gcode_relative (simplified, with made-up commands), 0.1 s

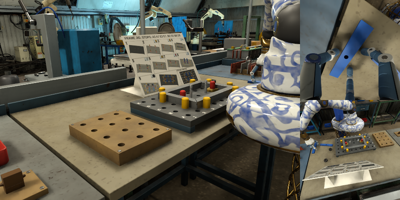R -137 -559 15, 0 0 -100, 75 67 0, 63, tips 0 -39 147, 34 20 147, -35 20 146. Base. Camera 432 638 298, 2 -96 -29, -100 -1 -2

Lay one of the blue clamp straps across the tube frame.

G91 G1 X0.0 Y0.0 Z0.0 A0.0 B0.0 C0.0 S54.3
M100 (thumb) 0.0 1.3 0.0
M100 (index) -0.9 -0.7 0.0
M100 (middle) 0.9 -0.7 0.0
